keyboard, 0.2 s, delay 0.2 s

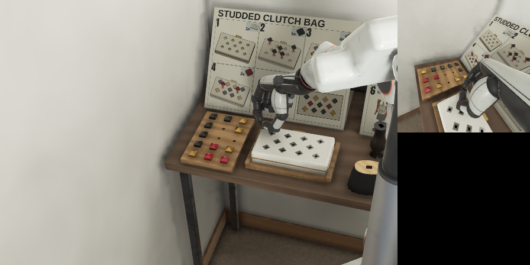R 90 964 1139, -31 94 -15, -38 3 93, 4, tips 25 48 155, 25 83 157, 9 64 89, -14 60 80, -31 59 72. Camera 1026, -6 65 76, 100 9 0

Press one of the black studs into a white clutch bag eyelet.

> d3 f4 e1 x4
